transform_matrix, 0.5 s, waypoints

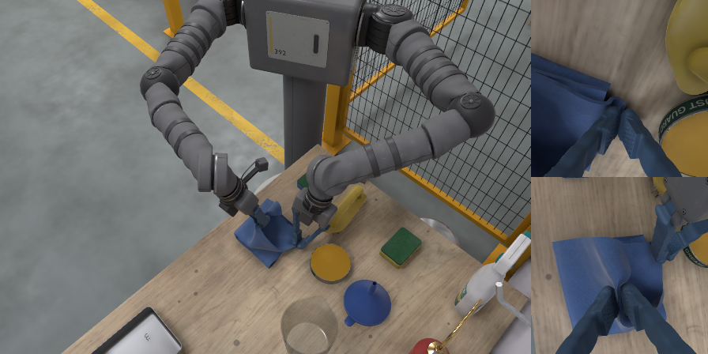R 585 51 97, -18 32 -93, 43 88 22, 3. L 580 154 22, 25 -17 -95, 30 95 -9, 0. Camera 1100 289 1086, -53 -22 -82, -33 94 -5
right matrix: -0.887 0.426 -0.180 0.585 0.357 0.878 0.318 0.051 0.293 0.218 -0.931 0.097; gripper: 0.003
left matrix: -0.919 0.299 0.255 0.580 0.261 0.950 -0.174 0.154 -0.294 -0.093 -0.951 0.022; gripper: 0.000

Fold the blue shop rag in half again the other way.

right matrix: -0.887 0.426 -0.180 0.585 0.357 0.878 0.318 0.051 0.293 0.217 -0.931 0.097; gripper: 0.000
left matrix: -0.919 0.300 0.256 0.580 0.261 0.950 -0.174 0.152 -0.295 -0.093 -0.951 0.031
